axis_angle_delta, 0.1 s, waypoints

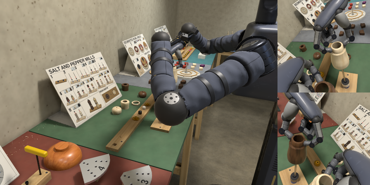R 404 -26 247, -22 26 -94, 77 64 0, 17, tips 17 24 107, 17 68 108, 6 45 63, -10 42 56, -22 42 51. L 397 89 249, -26 -22 -94, -64 76 0, 18, tips 17 -24 106, 17 -69 108, 7 -45 62, -10 -42 56, -22 -41 51. Base. Camera 120 1014 579, 38 -84 -39, -91 -41 2

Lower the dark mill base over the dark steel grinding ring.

right position: 0.1 -0.1 0.1; rotation: 0.74 0.68 0.02 0.1; gripper: 0.3; thumb: 0.0 0.2 -0.1; index: 0.1 -0.5 -0.2; middle: 0.0 0.0 0.0; ring: 0.1 0.0 0.1; little: 0.0 0.0 0.0
left position: 0.1 0.1 0.0; gripper: 0.2; thumb: 0.1 -0.3 -0.1; index: 0.1 0.5 -0.2; middle: 0.0 0.1 0.0; ring: 0.0 0.1 0.0; little: 0.0 0.0 0.1
base: 0.0 0.0 0.0
